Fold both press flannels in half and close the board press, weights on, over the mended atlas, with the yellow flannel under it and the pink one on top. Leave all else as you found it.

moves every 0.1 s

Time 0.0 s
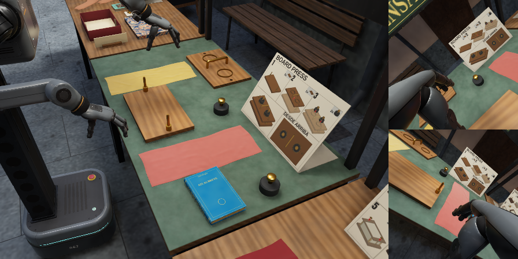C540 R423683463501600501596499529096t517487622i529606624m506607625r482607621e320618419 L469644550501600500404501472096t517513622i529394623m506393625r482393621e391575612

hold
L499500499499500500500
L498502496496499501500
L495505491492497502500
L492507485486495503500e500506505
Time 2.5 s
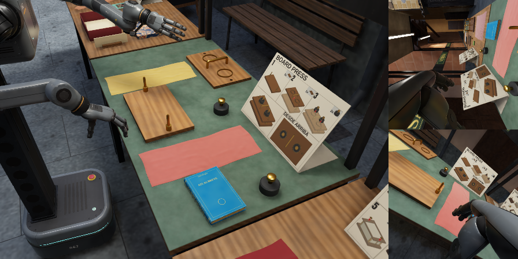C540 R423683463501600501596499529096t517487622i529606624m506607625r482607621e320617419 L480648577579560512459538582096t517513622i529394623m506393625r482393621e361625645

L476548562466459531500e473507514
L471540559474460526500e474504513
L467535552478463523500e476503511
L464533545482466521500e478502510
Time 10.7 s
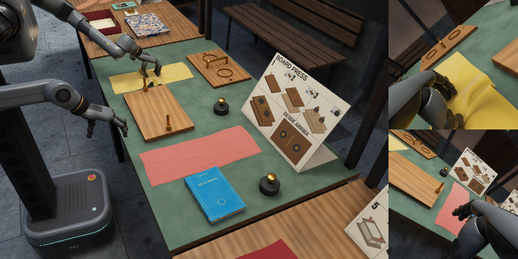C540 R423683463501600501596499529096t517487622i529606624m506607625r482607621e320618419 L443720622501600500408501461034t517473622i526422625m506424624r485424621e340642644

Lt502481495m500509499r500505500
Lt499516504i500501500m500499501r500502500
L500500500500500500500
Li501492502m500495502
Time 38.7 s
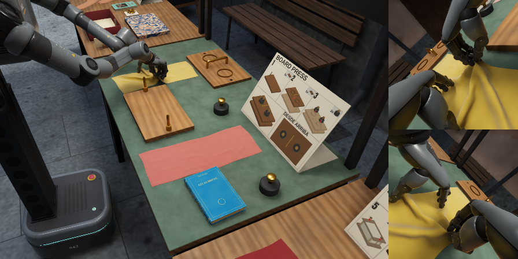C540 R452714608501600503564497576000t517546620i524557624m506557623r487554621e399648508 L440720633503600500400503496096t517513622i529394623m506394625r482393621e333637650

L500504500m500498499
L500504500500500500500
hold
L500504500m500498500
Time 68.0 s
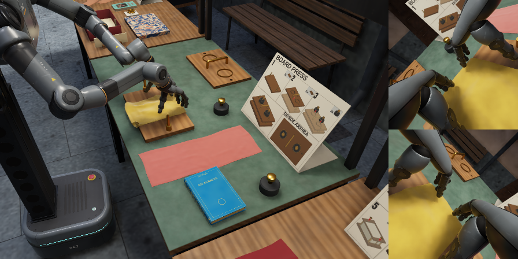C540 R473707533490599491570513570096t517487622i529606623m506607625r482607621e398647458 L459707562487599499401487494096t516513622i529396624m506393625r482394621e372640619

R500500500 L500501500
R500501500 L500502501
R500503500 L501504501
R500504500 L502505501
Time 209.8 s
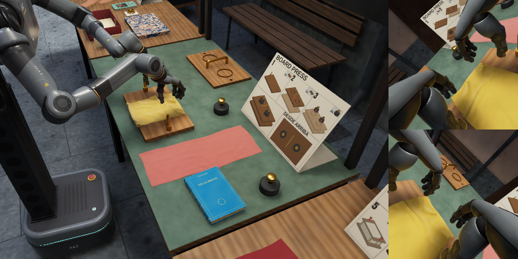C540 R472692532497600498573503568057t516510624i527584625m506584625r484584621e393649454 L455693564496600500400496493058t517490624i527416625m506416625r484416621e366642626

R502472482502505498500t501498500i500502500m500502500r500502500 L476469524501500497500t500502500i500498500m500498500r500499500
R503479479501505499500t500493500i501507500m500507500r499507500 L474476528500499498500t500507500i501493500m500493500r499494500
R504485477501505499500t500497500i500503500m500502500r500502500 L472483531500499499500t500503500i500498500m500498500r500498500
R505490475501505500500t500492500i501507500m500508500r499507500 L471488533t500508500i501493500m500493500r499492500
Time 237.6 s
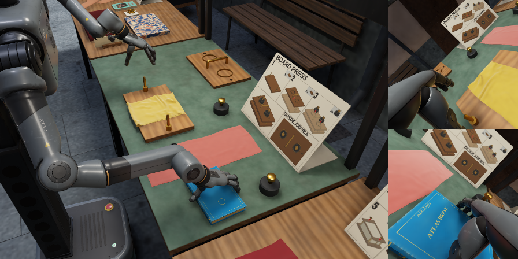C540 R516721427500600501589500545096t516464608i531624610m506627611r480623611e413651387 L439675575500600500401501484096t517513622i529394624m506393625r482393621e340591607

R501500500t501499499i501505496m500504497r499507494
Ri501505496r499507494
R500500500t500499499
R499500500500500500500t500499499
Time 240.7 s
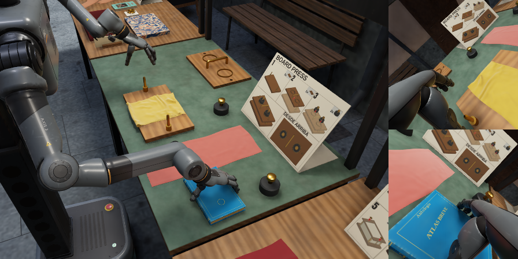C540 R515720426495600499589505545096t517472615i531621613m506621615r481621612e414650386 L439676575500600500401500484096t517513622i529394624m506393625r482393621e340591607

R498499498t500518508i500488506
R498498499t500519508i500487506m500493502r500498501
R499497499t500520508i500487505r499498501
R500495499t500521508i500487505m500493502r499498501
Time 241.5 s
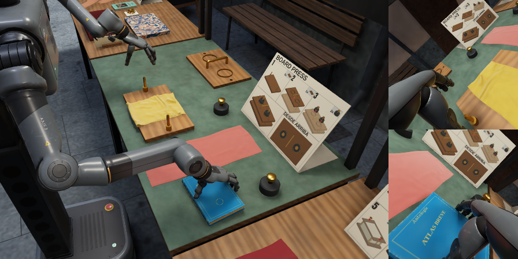C540 R515716426495600498589506545096t516488622i530614617m506615618r481618613e415649385 L439676575500600500401500484096t517513622i529394624m506393625r482393621e340591607

R498501498t501526502i499481507r500499501
Rt502524502i499481507r500498501
Ri499485505m500492502
Rt502512501i499488503m500495501
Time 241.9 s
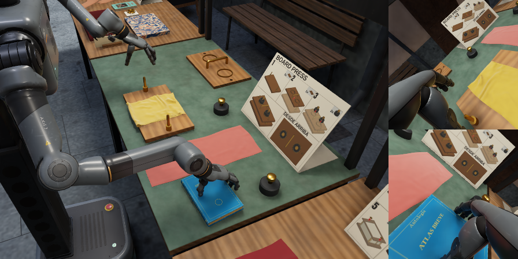C540 R515715427495600498589506545093t515499623i529608621m506609622r481617614e415649385 L439676575500600500401500484096t517513622i529394624m506393625r482393621e340591607

R496506497t501507501i500490503
Rt501502500i500493502m500497501r500501500
Rt501498500i500495502m500499501
R500500499500500500500t501496499i500496501
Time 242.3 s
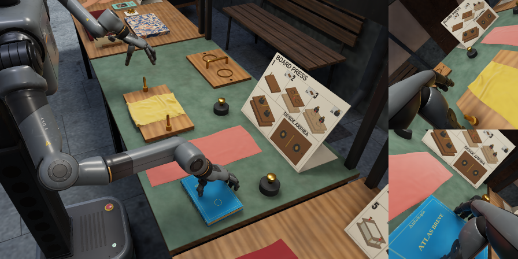C540 R515715426494600498589506545092t515499623i529607622m506608623r481617614e415649385 L439676575500600500401500484096t517513622i529394624m506393625r482393621e340591607

Rt501498500i500495502m500498501
hold
Rt501502502i500495503m500495502
R500500501t500499501i500496502r500501500
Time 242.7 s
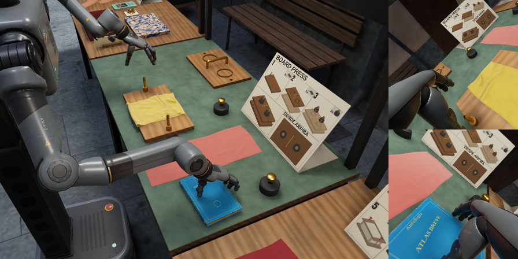C540 R515715426494600498589506545092t517497623i529604624m506606624r481617614e415649385 L439675575500600500401500484096t517513622i529394624m506393625r482393621e340591607

R499501501t500498501i500497502m500497501
R497504499t500493498i500501499m500502499r500499501 L500500500
R495506498501500500500t500488496i501510496m500507497r500497502
R496505498t500484494i501510495m500509496r500496503
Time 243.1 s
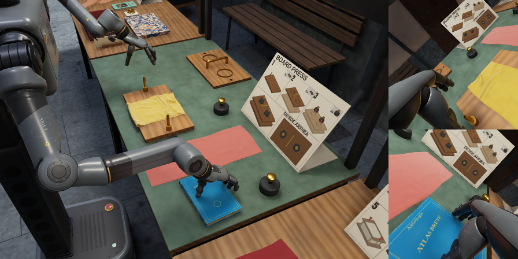C540 R515716426495600499589505545096t517491623i529607623m506608623r481617615e414649385 L439676575500600500401500484096t517513622i529394624m506393625r482393621e340591607

Rt500487495i501507496m500507497
Rt501492496
Rt501498498i500501499
R500499499t500501500
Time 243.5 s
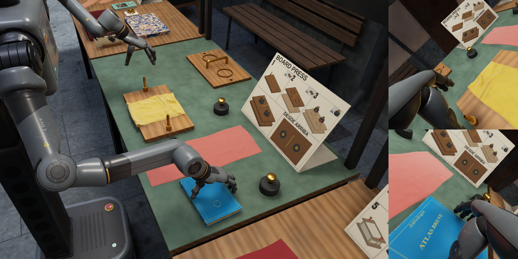C540 R514717426495600499589505545096t517479618i530614619m506614621r481614617e414649385 L439675575500600500401500484096t517513622i529394624m506393625r482393621e340591607

hold
hold
Rt500498499i500502499m500502499r500502498
hold
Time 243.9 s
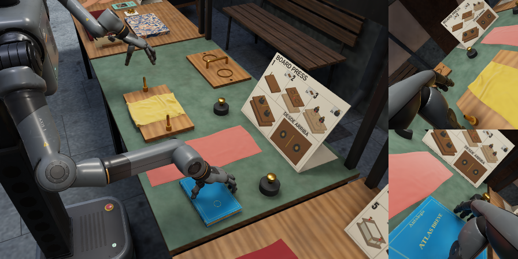C540 R514716426495600499589505545096t517480618i530613619m506615620r481614617e414649385 L439675575500600500401500484096t517513622i529394624m506393625r482393621e340591607

Rm500502499
hold
Rt500497499i500503498m500503498r500503498
Rm500502498
Rr500502499
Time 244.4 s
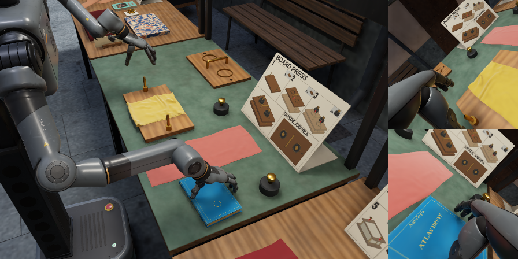C540 R514716426495600499589505545096t517476616i530617617m506618618r481618614e414649385 L439676575500600500401500484096t517513622i529394624m506393625r482393621e340591607

hold
Rt500497499i500502498m500503498r500502498
hold
R499500500
Rr500501500
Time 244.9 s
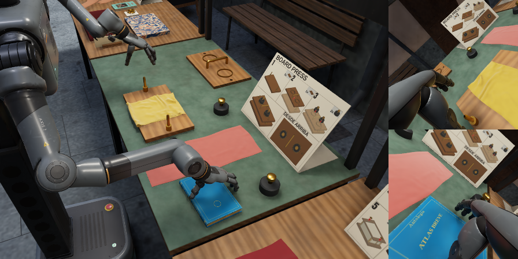C540 R514716426495600499589505545096t517473615i531619615m506621616r481620612e414649385 L439676575500600500401500484096t517513622i529394624m506393625r482393621e340591607

Rt500497497i500503498m500502498r500503498
hold
Rt500497497i500504497m500504497r500504497
Rt501499498
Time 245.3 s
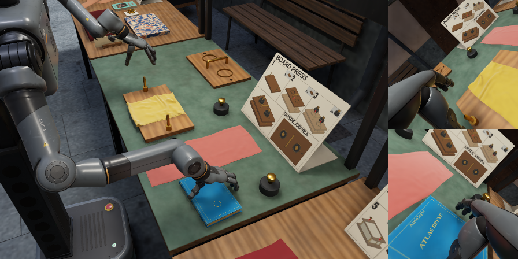C540 R514716426495600499589505545096t516470612i531622613m506624614r480623610e414649385 L439676575500600500401500484096t517513622i529394624m506393625r482393621e340591607

Rt501499497
R499500500i500501499m500501499
Rt500497497i500503497m500503497r500503498
Ri500503498
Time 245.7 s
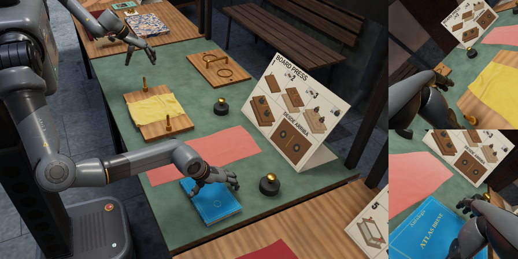C540 R514716426495600499589505545096t517468609i531625610m506627611r480626608e413649385 L439676575500600500401500484096t517513622i529394624m506393625r482393621e340591607

hold
hold
Rt500497497i500503497m500503497r500503497
R500500499t500497498m500503498
Rm500502498
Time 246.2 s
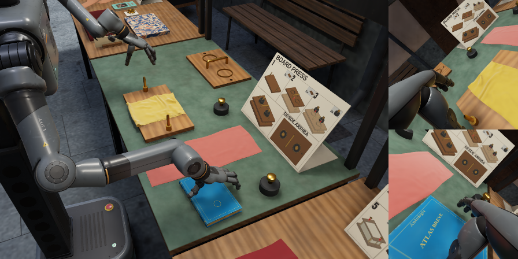C540 R514716425495600499589505545096t517465607i532629607m506631608r480630605e413649385 L439676575500600500401500484096t517513622i529394624m506393625r482393621e340591607

hold
R499500500
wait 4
R499500499
R498501499
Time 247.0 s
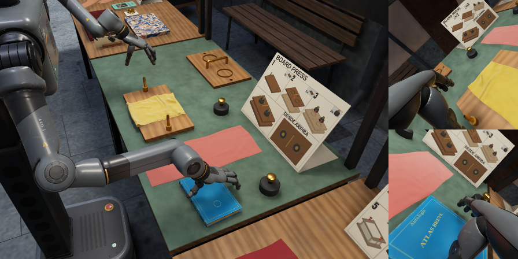C540 R513716425495600499589505545096t517463606i532630606m506631607r480630604e413649384 L439676575500600500401500484096t517513622i529394624m506393625r482393621e340591607

R498501499
R497501498
R497501498500499500500
R496502498
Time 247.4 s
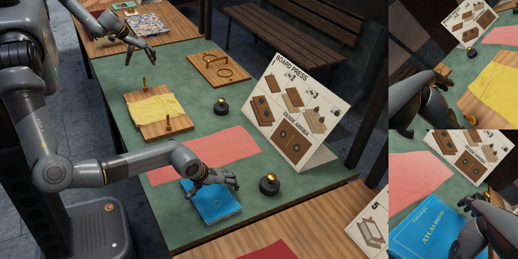C540 R512717424495600499589505545096t517463606i532630606m506631607r480630604e412649384 L439676575500600500401500484096t517513622i529394624m506393625r482393621e340591607

R496503498
R496504497
R497504498
R498505499
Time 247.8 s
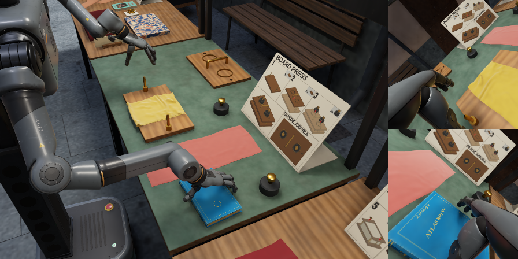C540 R511718423495600499589505546096t517463606i532630606m506631607r480630604e411649383 L439676575500600500401500484096t517513622i529394624m506393625r482393621e340591607

R499505500
R499505500
R500505500
R499504499
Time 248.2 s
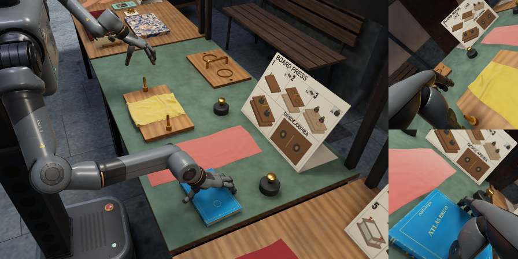C540 R510721423495600499589505546096t517463606i532630606m506631607r480630604e411649384 L439676575500600500401500484096t517513622i529394624m506393625r482393621e340591607

R498503498
R497502498
R497500499
R497500499i500499501
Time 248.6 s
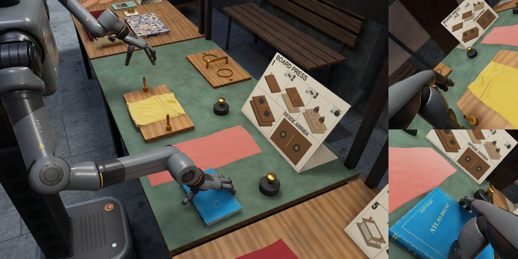C540 R509722423495600499589505546096t517463606i532631605m506631607r480631604e410649383 L439676575500600500401500484096t517513622i529394624m506393625r482393621e340591607

hold
Ri500498502
hold
Ri500497502
hold
Rt500502501m500498502
Rt500503502i500497502m500499501r500499501
Rt500507505i500495504m500498501r500498501
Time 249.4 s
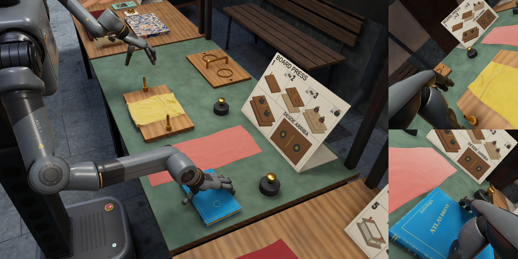C540 R509721423495600499589505546096t517466608i532630606m506630608r480631604e410649383 L439676575500600500401500484096t517513622i529394624m506393625r482393621e340591607

Rt499510507i500492505m500497501r500498501
Rt500501500i500499500m500497502r500497503
Rt500499499i500499500m500501500r501495505
Rt500502501i500498502m500501500
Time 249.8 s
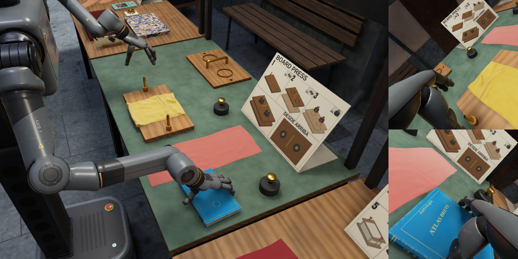C540 R509721423495600499589505546096t517469610i532629607m506629609r480628607e410649383 L439676575500600500401500484096t517513622i529394624m506393625r482393621e340591607

Rt500507505i500495504m500499501r500497501
Rt500512507i500493504m500496501r500496502
R499501499500500500500t499519510i500489506m500494502r500495503
Rt499516509i500490506r500496502
Rt500513507i500492505m500496502r500496502
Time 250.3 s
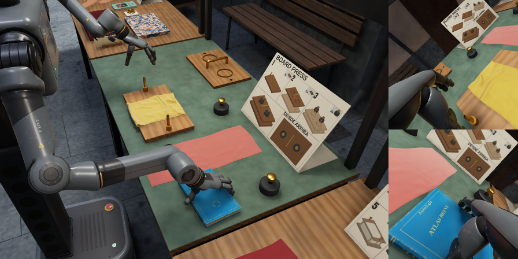C540 R509721423494600498589506546096t516473613i531626609m506627610r480627608e410649383 L439676575500600500401500484096t517513622i529394624m506393625r482393621e340591607

Ri500492505r500496502
R498502499i500491505m500496502
Ri500492505m500496502
hold
Ri500492504r500496502
Ri500492504m500496502r500496502
Ri500492504r500496502
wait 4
Rt501511506i500493504r499496502
hold
hold
Ri500493504r499496502
Ri501494504r499496502
Ri501494504r499496502
Ri501494504r499496502
Ri501493504r499496502
R498503499500500499500i501493504r499496503
Ri501493504m500496502r499496503
Ri501493504r499495503
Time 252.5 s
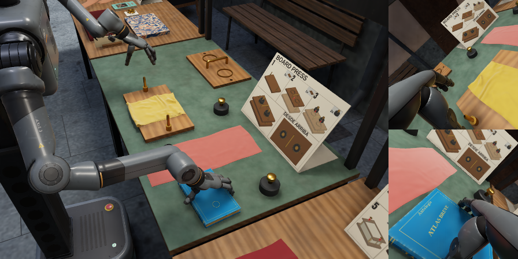C540 R509721423495600498589506546096t517473613i531626609m506625611r480625609e410649383 L439676575500600500401500484096t517513622i529394624m506393625r482393621e340591607

Ri501493504r499494503
Ri501493504r499494503
R498503499500499499500t500511506i501494504r499494503
R498503498500498499500i501494504r499495503
R498503497501497500500i501494504r499495503
R498503496501495500500i501493504r499495503
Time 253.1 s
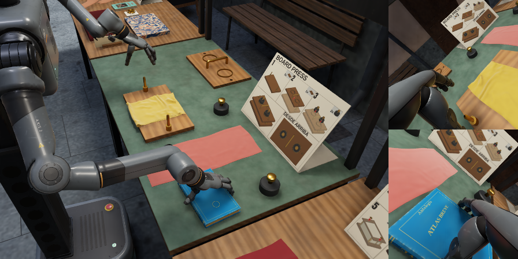C540 R509721423495600498587506548096t518473613i531626610m506625611r480624609e410649383 L439676575500600500401500484096t517513622i529394624m506393625r482393621e340591607

R497503495500492499500t498511506i501493504m500496502r499494503
R497503494500490499500t496511506i501493504r499495503
R498503493501488499500t495509505i502494503r499496502
R498504493501487499500t495505503i502496502m500499501r499497502
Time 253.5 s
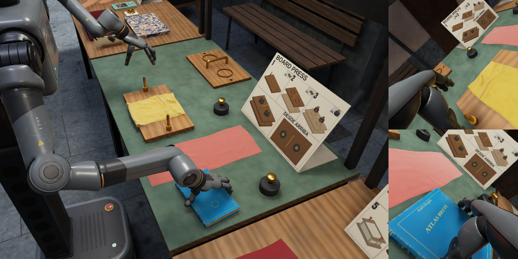C540 R509720422495600497582506557096t519473613i531625610m506624612r480622611e412645380 L439676575500600500401500484096t517513622i529394624m506393625r482393621e340591607

R497504492501487499500t495501501i502498501m500501500r499498501
R497504493501487499500t495500500i502499501r499500500
R497504494501487499500i502498501r499501500
R497503495501486500500t497502501i502496502m500501499
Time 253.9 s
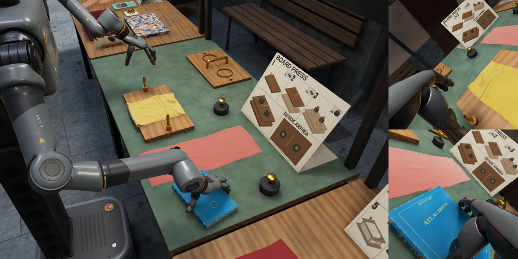C540 R508721419496600496569505572096t517470612i532629608m506625612r481621612e415642378 L439676575500600500401500484096t517513622i529394624m506393625r482393621e340591607

R496502496501487500500i502495503
R496502496501487500500i502495503r500499500
R496502496500486499500i502495503
R496502497500486500500i502496503
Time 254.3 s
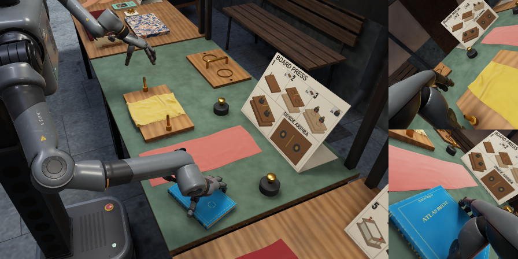C540 R507721417497600496556505583096t517468611i532628608m506625612r481621612e417640378 L439676575500600500401500484096t517513622i529394624m506393625r482393621e340591607

R496502497501487500500i502496503
R495502497501486500500i502496503r500501500
R494502497501486500500i502496503
R494502497501486500500i502496503
